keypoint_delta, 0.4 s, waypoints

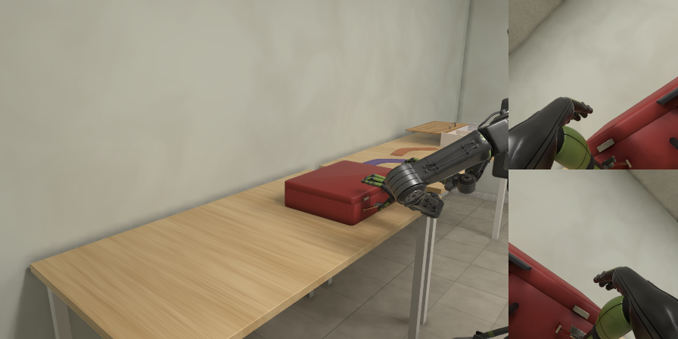R 661 513 1705, -62 51 59, -37 -86 36, 96, tips 15 -14 122, 21 106 124, 4 106 125, -12 107 121, -28 104 102. L 441 510 1475, -62 50 61, 37 87 -34, 96, tips 15 12 123, 21 -106 124, 4 -106 126, -13 -107 122, -28 -103 103. Base. Camera 628, -1 26 96, 100 2 0

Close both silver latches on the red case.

R491481509500499500500499499t500502501i500500500m500500500r500500500l500500500 L491481508500499501500499501t500499500m500500500l500499500 B500500500
